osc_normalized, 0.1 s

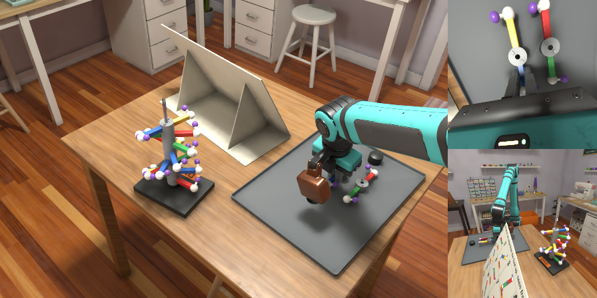R 581 -160 783, 5 -23 -97, -97 -23 0, 11. Camera 107 462 1524, 64 -39 -66, -52 -86 0

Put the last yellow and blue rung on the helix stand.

[0.004, 0.030, 0.093, 0.000, 0.000, 0.000, 1.00]
